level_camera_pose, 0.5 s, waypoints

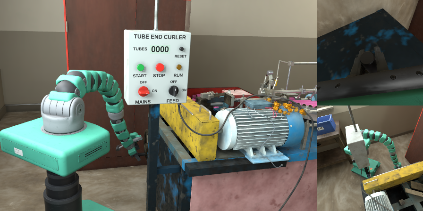R -101 908 1750, 42 84 35, -24 -27 93, 22. Camera 1229, 1 29 96, 100 -4 0
R475727687542584535476473593022

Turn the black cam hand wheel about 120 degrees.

R478732675542585532476477594018
